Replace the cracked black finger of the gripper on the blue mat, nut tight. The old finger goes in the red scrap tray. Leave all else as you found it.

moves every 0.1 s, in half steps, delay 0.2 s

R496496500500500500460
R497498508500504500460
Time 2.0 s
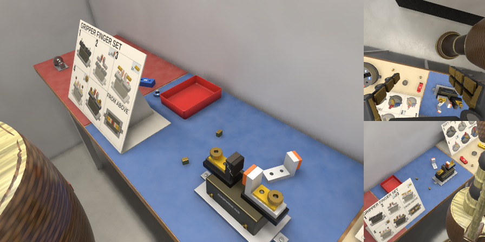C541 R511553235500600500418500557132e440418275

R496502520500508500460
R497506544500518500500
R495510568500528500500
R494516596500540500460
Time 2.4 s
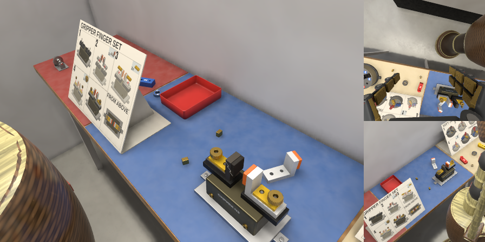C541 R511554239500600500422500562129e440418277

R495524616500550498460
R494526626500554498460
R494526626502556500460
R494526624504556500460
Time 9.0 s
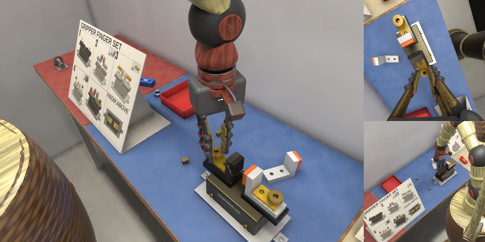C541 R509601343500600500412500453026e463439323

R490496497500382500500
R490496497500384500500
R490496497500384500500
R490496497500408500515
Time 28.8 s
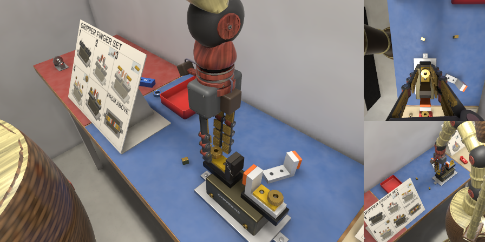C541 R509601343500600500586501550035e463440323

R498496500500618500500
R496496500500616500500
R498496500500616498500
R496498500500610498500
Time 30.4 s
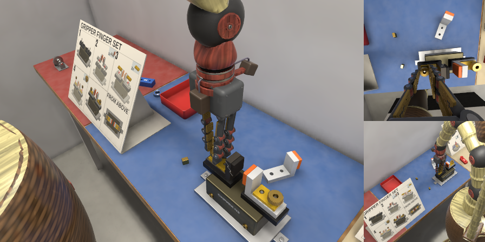C541 R509601343500600500560500420026e463440323

R496498500500454500500
R496498500500412500500
R496498500500386500500
R496498502500380500500
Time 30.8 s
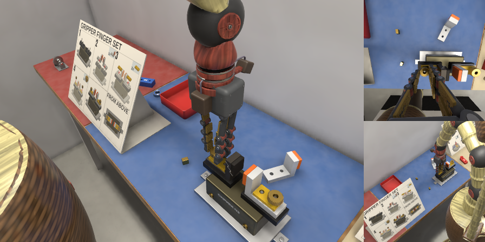C541 R509601342500600500580500441026e463440323

R494498502500380500500
R494498502502380500500
R494498502502380500500
R492498501500380502500
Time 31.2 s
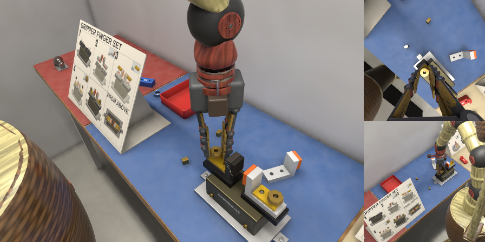C541 R510601342500600500598500519026e462440323

R492498501500382502500
R490498501500382502500
R490498501502380502500
R490498501500380502500
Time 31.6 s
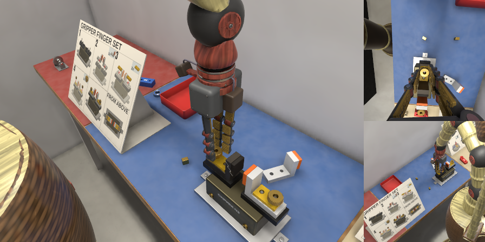C541 R510601343501600500553500585026e462440323

R490498499500380502500
R490498499500380502500
R490498499500380502500
R490498499500380502500
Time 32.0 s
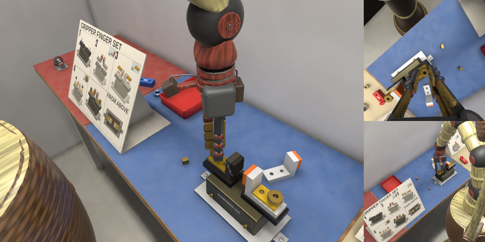C541 R510601343501600500473500596026e462440323

R490498499500380502500
R490498499498382502500
R490498497498382502500
R490498497498380502500
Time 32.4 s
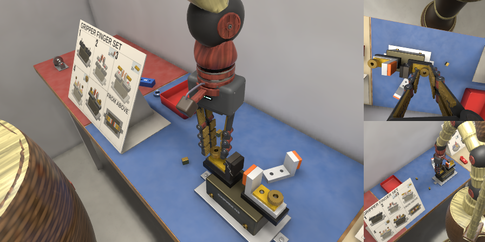C541 R510601343501600500411500545026e462440323

R490498497500380502500
R490498497500380502500
R490498497500380500500
R492498497498380500500
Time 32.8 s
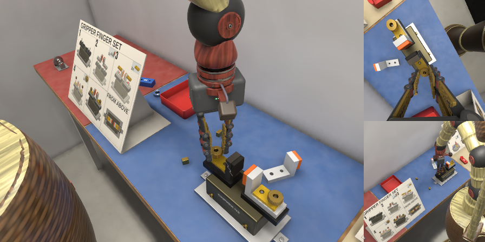C541 R509601343500600500406500465026e462440323

R492498497498382500500
R492498497500382500500
R494498498500380502500
R494498498500388502515
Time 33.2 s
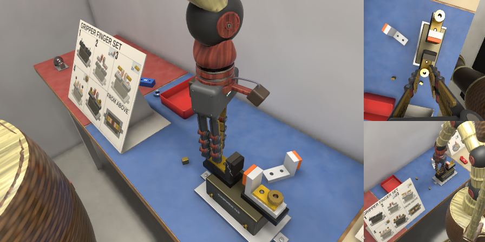C541 R509601343501600500462500407026e462440323

R494500498500426500509
hold
hold
hold
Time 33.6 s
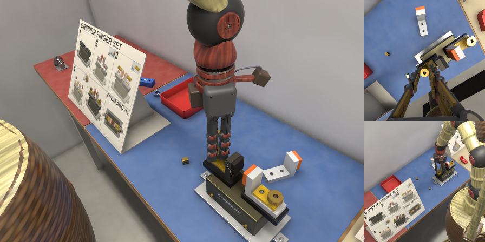C541 R509601343501600500515500401026e462440323

R496498498
hold
hold
R498496500500498500500
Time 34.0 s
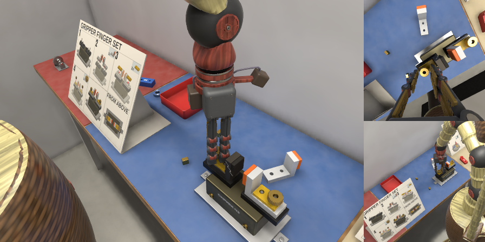C541 R509601343500600500515500401035e462440323

hold
hold
hold
R496498500500546500500
R496498498500592500500
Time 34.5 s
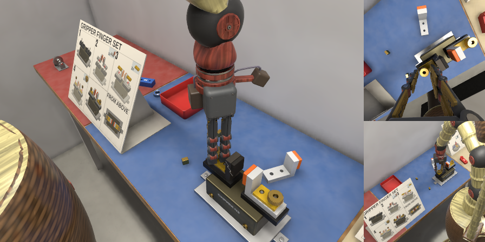C541 R509601343500600500515500401035e462440323

R496496498500618500500
R498496500500618500500
R498496500500618500500
R498498500500618500500
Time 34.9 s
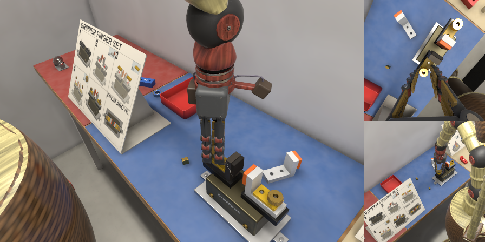C541 R509601342500600500456500410035e462440323

R496496500500618500500
R496496500500618500500
R496496500500618500500
R498496500500618500500
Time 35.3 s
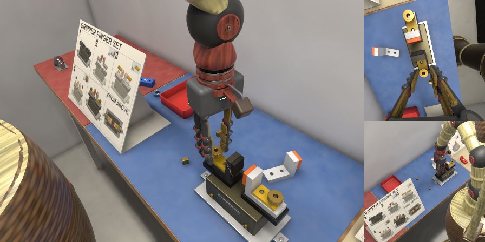C541 R509601343500600500404500472035e462440323

R498496500500618500500
R498496500500618500500
R496498500500618500500
R496498500500618500500
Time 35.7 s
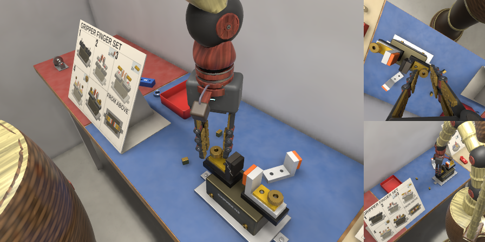C541 R509601343500600500414500552035e462440323

R496498500500618500500
R498496500500618500500
R498496500500618500500
R498496500500618500500
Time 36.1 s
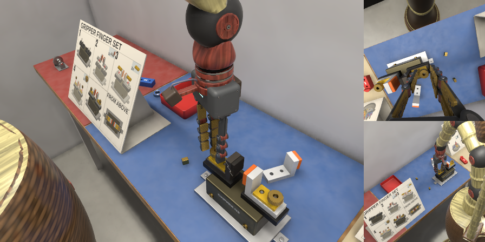C541 R509601343500600500480500598035e462440323

R498498500500618500500
R496496500500618500500
R496496498500618500500
R496496498500616500500
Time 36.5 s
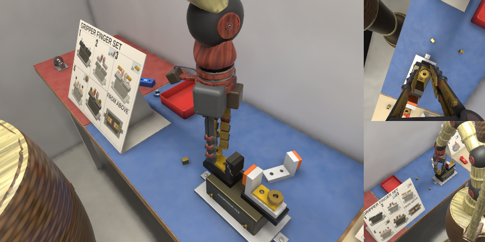C541 R509601343500600500559500581035e463440323

R496496498500616498500
R498496500500618498500
R496496500500618500500
R498496500500618500500
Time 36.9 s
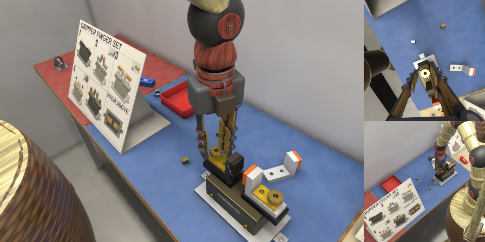C541 R509601343500600500599500512035e462440323

R498496500500618500500
R498498500500610498500
R496498498500572500500
R496496498500530500500
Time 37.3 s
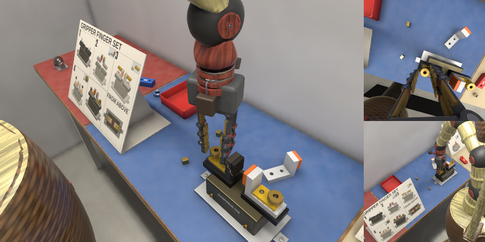C541 R509601343500600500576500435035e462440323

R498496500
R498496500500500498479
hold
R496496500
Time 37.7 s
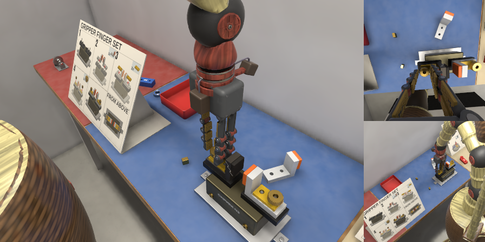C541 R509601343500600500559500420035e462440323

hold
hold
Re517500507
hold
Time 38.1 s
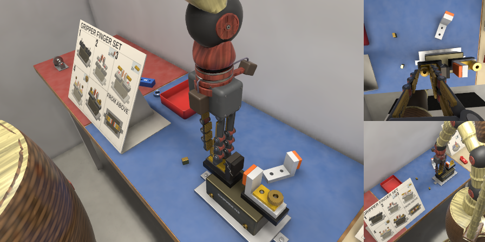C541 R509601342500600500560500420028e462440323

hold
R498496500500492500500
R498496500500456500500
R496496502500414500500
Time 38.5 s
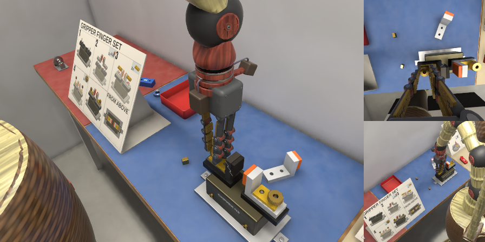C541 R509601342500600500560500420026e463439323

R496496502500392500500
R496496502500386500500
R494498502500386500500
R494498502500386500500
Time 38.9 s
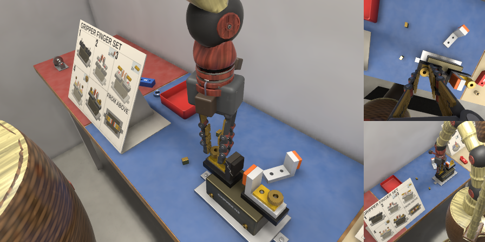C541 R509601342500600500594500466026e463439323

R494498502500386502500
R492498501500384502500
R492498501500384502500
R492498499502386502500
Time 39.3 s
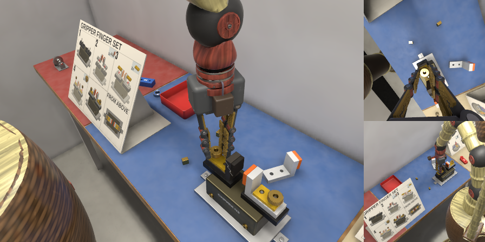C541 R510601343501600499590500543026e463439324

R492498499502386502500
R492498499500386502500
R490498499500386502500
R490498499500386502500
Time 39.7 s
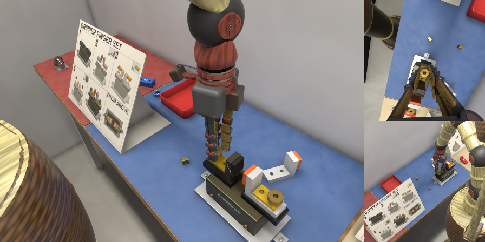C541 R510601343501600500532500595026e463439323

R490496499500386502500
R490496499500386502500
R490498499500386502500
R490498497498386502500
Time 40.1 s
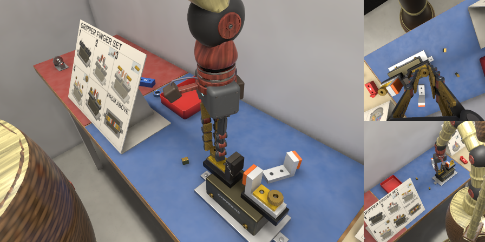C541 R510601343501600500455500589026e463439323

R490498497498386500500
R490498497500386500500
R490498497500386502500
R490498497498386502500
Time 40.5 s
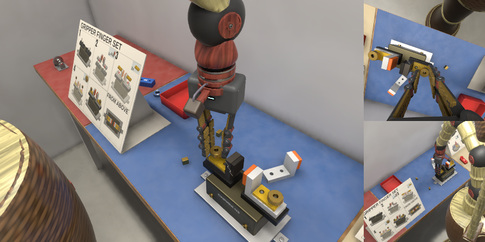C541 R510601343501600500405500531026e463439323

R492498497498384500500
R492498495500392500500
R492494495500430502500
R494490498
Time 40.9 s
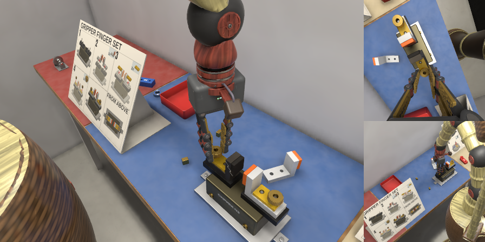C541 R509601343501600500412501453026e463439323

R494488498
R494488498
hold
hold
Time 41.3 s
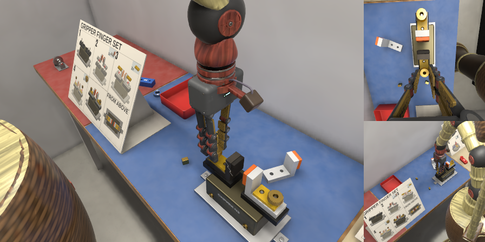C541 R509600343500600500423500436026e462438323

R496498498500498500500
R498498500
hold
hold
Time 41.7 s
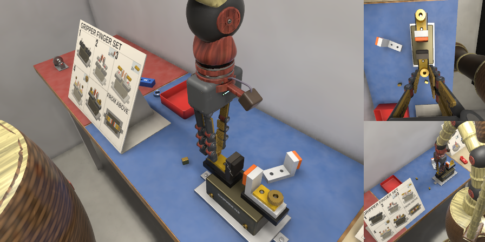C541 R509599343500600500424500436026e462438323

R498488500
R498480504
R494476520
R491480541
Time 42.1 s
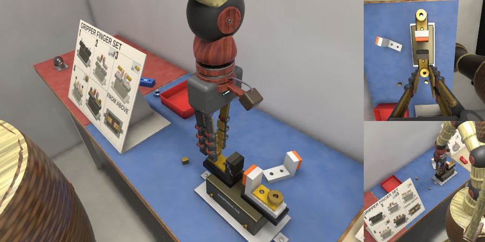C541 R509598343500600500424500436026e461437322

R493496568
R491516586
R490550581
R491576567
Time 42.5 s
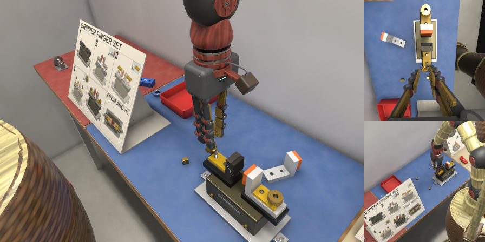C541 R508596353500600500424499436027e460439330

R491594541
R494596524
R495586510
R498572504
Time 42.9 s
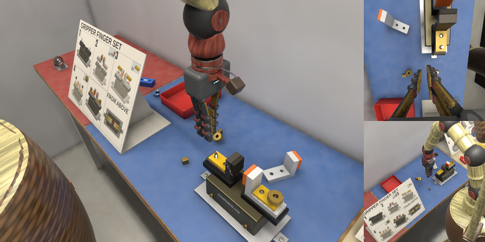C541 R506613365499600499424499436014e467452340

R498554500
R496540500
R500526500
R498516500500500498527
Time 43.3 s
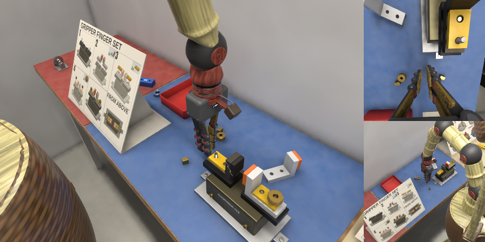C541 R506627366499600500424499436014e472462344

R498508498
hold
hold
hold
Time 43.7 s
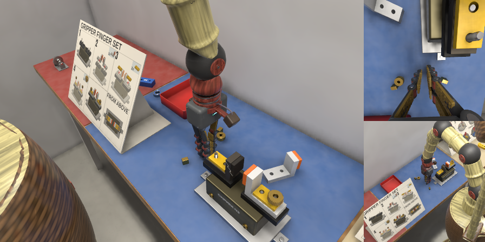C541 R506631366500600500424500436014e473464344

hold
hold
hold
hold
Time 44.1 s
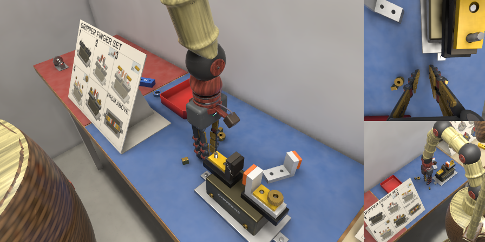C541 R506630366500600500424500436037e473464344

hold
R498484500
R498466500
R500438500500502500500
R498416498500504500500
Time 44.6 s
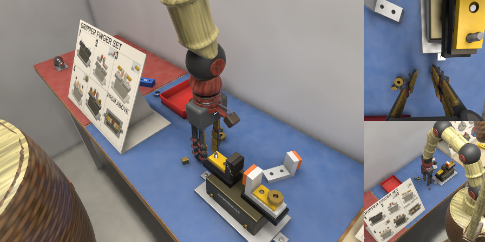C541 R507629366500600500424500436041e472462344

R500392498500508500500
R496382496500516500505
R497388492500530500500
R497406488500542502500
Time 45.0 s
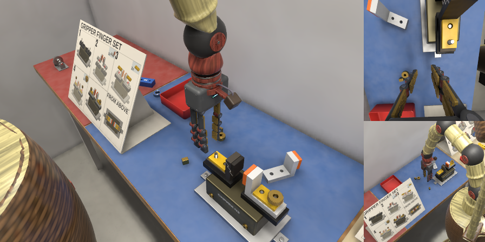C541 R507612366500600500421500439041e464447338

R499440482500558502500
R504468478500572502500
R502488472498586502497
R504494470498594502500
